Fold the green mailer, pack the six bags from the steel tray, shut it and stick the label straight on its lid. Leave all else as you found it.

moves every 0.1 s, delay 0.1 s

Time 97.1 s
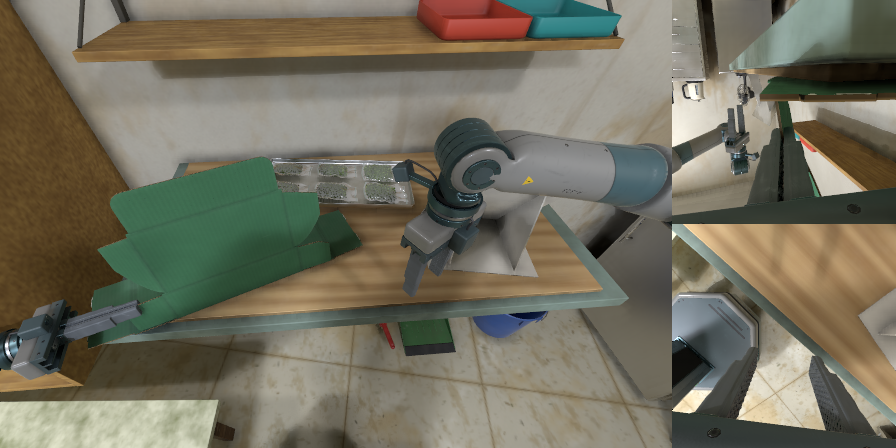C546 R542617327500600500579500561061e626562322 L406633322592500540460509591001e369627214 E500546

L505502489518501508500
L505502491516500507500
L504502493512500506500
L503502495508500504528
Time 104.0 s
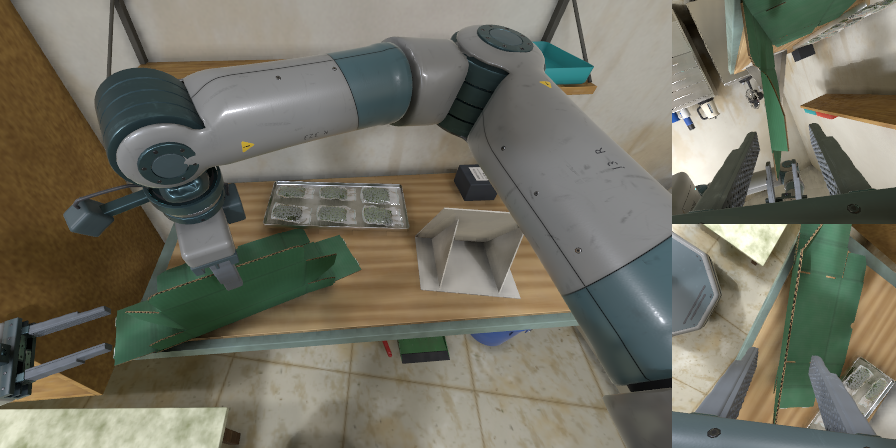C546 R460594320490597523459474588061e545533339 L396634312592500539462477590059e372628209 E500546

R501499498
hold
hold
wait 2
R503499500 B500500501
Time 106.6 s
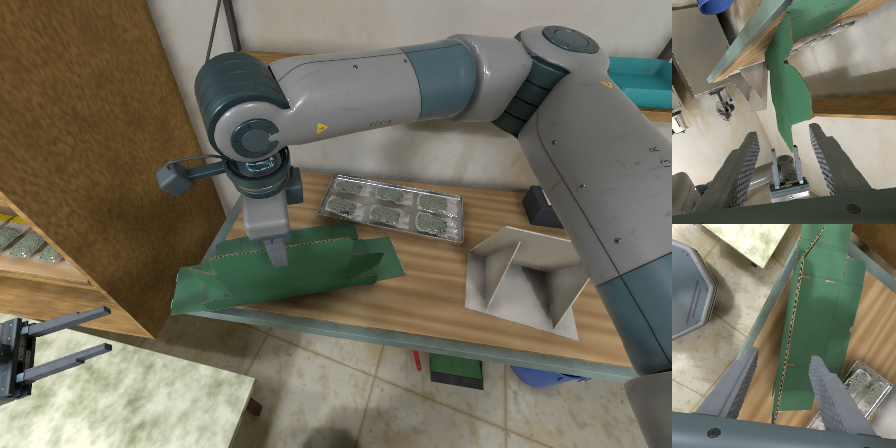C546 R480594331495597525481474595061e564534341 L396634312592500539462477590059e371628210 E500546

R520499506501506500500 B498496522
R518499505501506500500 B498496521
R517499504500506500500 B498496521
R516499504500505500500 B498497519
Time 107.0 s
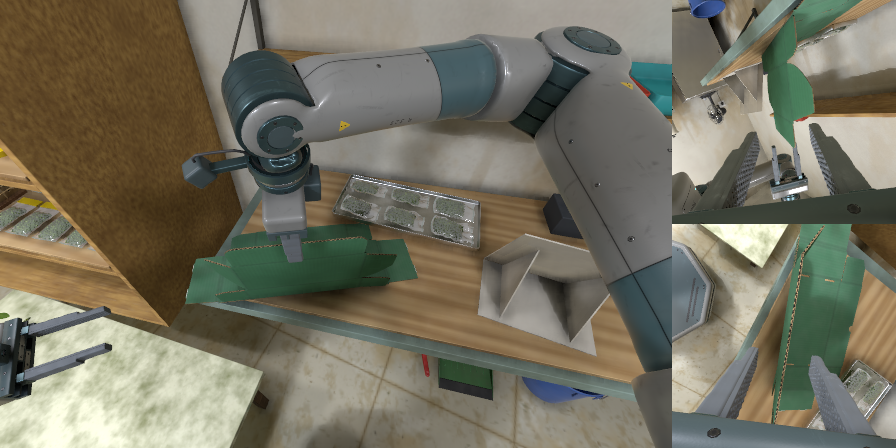C546 R486594334497596526488474596061e570534341 L396633312592500539462477590059e372628209 E500546

R515499504500504500500 B498497517
R514499503500504500500 B499497515
R513499502500504500500 B499498514
R512499502e508497499 B499498512
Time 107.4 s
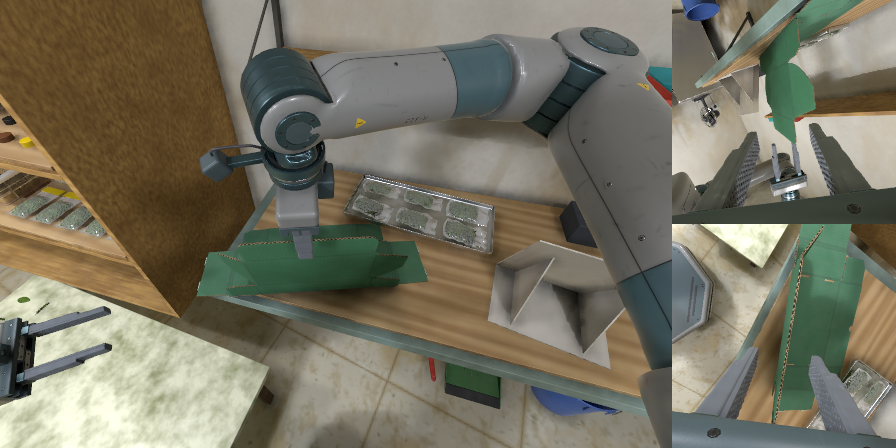C546 R490594335498597526492474596061e574534340 L396633312592500539462477590059e372628210 E500546

R510499501500503500500 B499498510
R508499500 B499498507
B499499505
R504499500500501500500 B500500503
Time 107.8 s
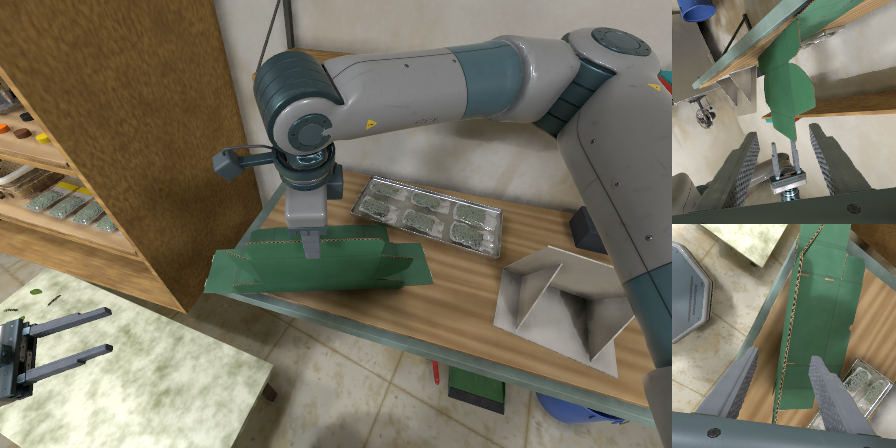C546 R493595336499597526495474596061e576534340 L396634312592500539462477590059e372628210 E500546

hold
hold
hold
R502499498
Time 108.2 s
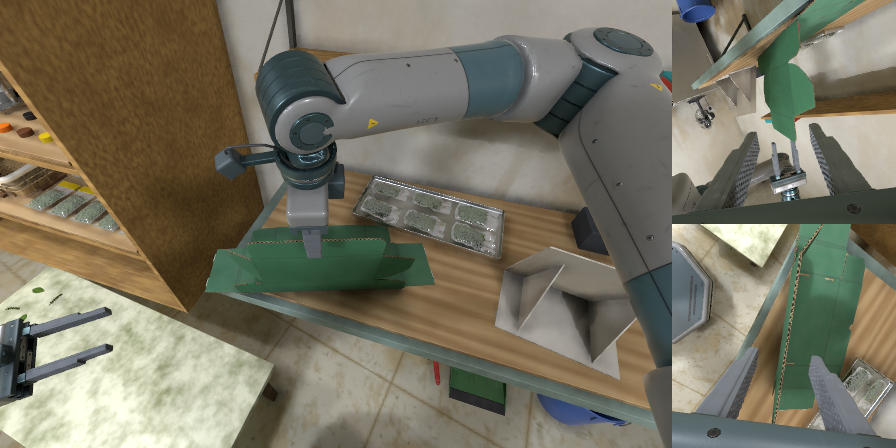C546 R494595336499597526496474597061e577534340 L396634312592500539462477590059e372628209 E500546

hold
hold
hold
R501508501500500500494
R501517503500500500489
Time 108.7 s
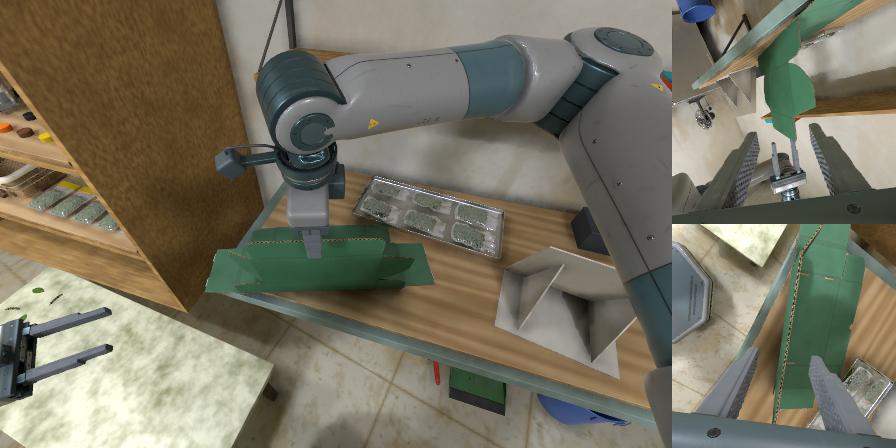C546 R494595336499597526496474596061e577534340 L396634312592500539462477590059e372628209 E500546

R502524505
R502526506500500500495
R501526506
R501526506500500500495
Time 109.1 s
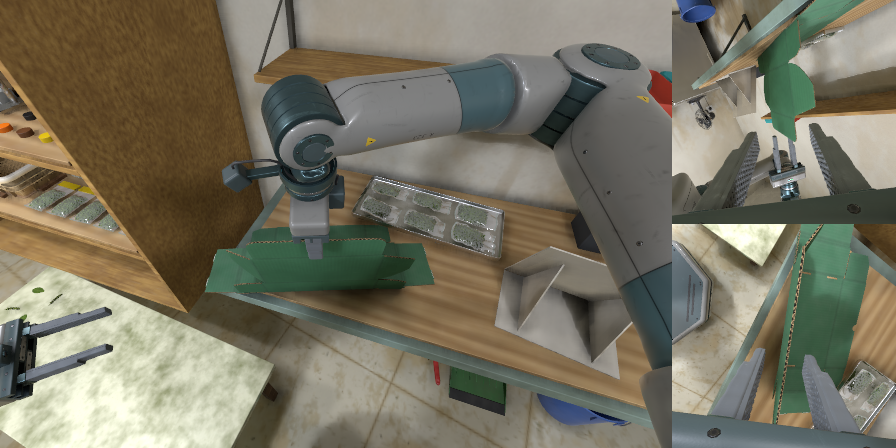C546 R494602338499597526496474597045e577539341 L396634312592500539462477590059e372628209 E500546

R500527506
R500525505
R501518503
R501509501
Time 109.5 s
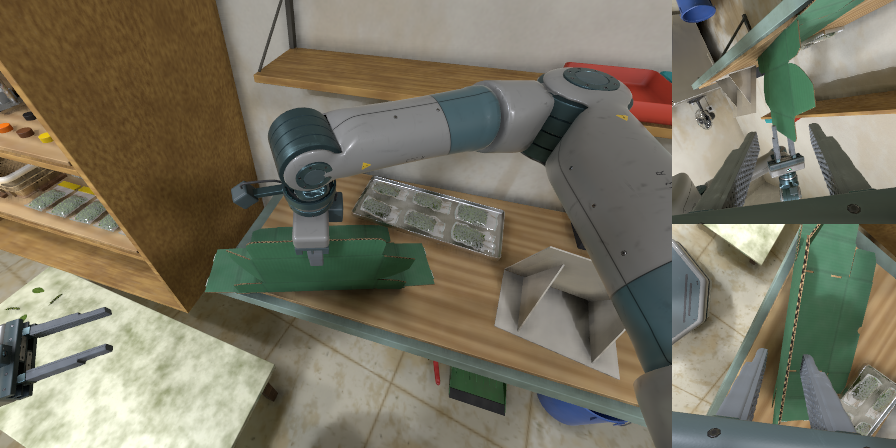C546 R494612340499597526496474597040e577546342 L396634312592500539462477590059e372628209 E500546

hold
R501500499501500501460
hold
hold
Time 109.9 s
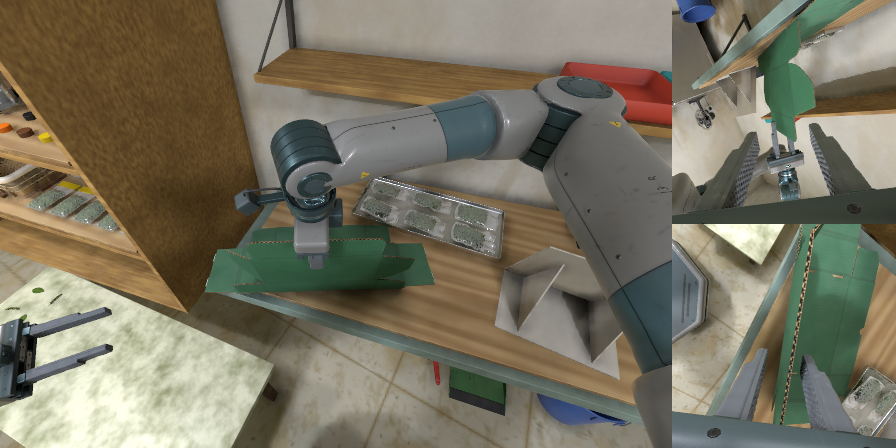C546 R494613340499597526496474596016e577547342 L396634312592500539462477590059e372628209 E500546

R501499499500500500500
hold
hold
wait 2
R499497496500499500500
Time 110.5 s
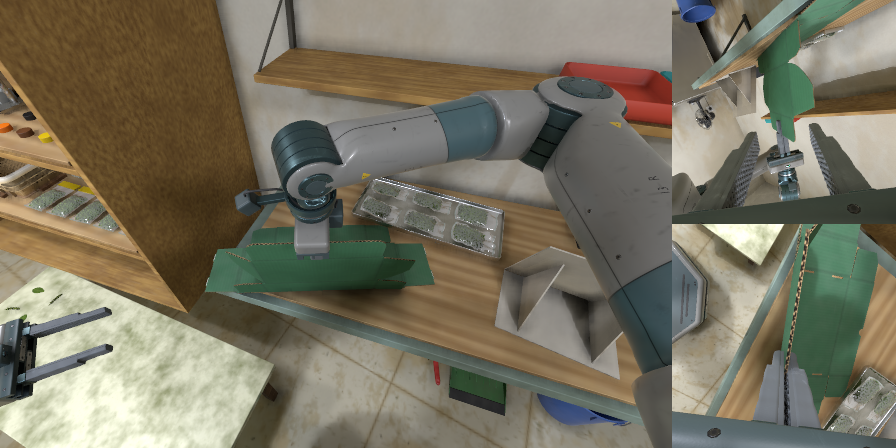C546 R493613340499597526496474596002e577547342 L396634312592500539462477590059e372628209 E500546

R495496492499497500500
R490496486499495500500
R485497482498493500500
R481498481498491500500
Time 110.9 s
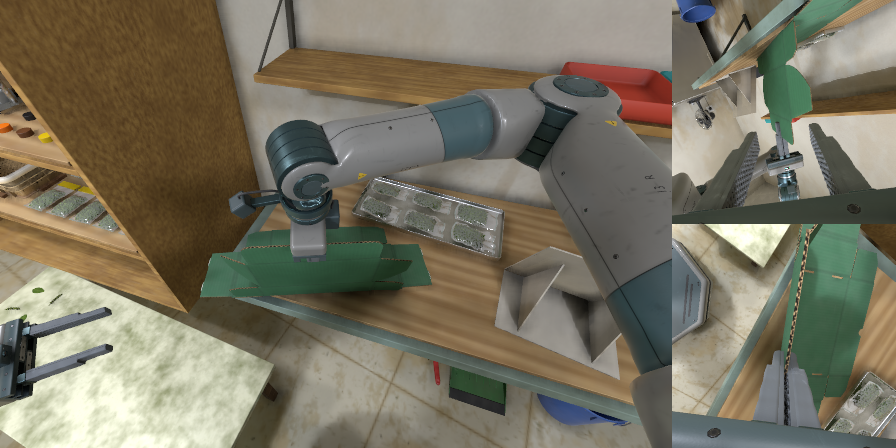C546 R491613338498597525493475596002e576546342 L396634312592500539462477590059e372628209 E500546

R478498483498489500500
R476498488498487500500
R475497494497487499500
R474497499497487499500
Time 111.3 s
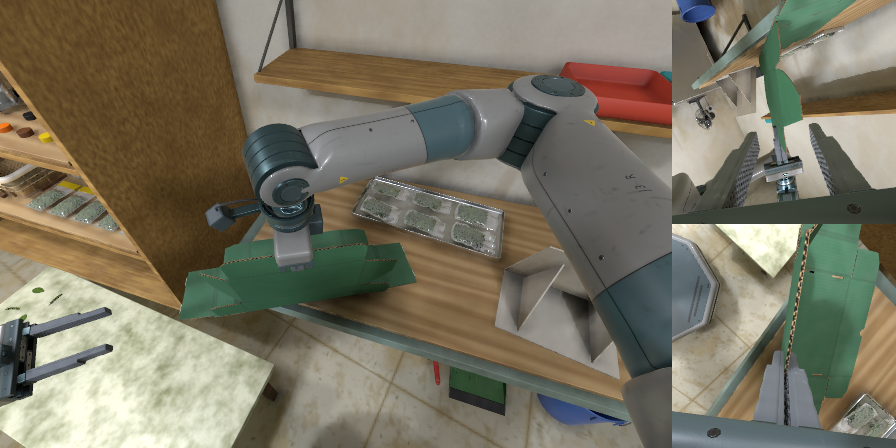C546 R483612333495598522478478595002e568547342 L396634312592500539462477590059e372628209 E500546

R473497502497487499500
R475497505498487500500
R476497508498486500500
R483498509498487500500
